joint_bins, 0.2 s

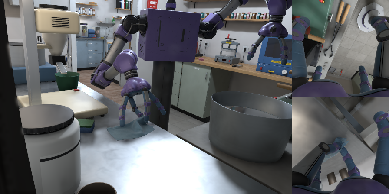R joints 1 28 123 70 -105 26, 559 -280 38, 50 24 -84, 76 36 55, 0, tips 0 -9 180, 116 0 177, -1 10 180, -115 0 177. L joints -1 137 118 -70 81 -93, 444 406 299, 0 0 -100, 0 -100 0, 195, tips 0 110 179, 110 0 179, 0 -110 179, -110 0 179. Camera 1398 -534 414, -91 27 -31, 27 96 7

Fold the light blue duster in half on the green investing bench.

123 134 135 130 123 122 0 128 128 128 128 128 128 128 128 128 128 128 128 128 128 128 128 128 128 255 128 128 128 128 128 128 128 128 128 128 128 128
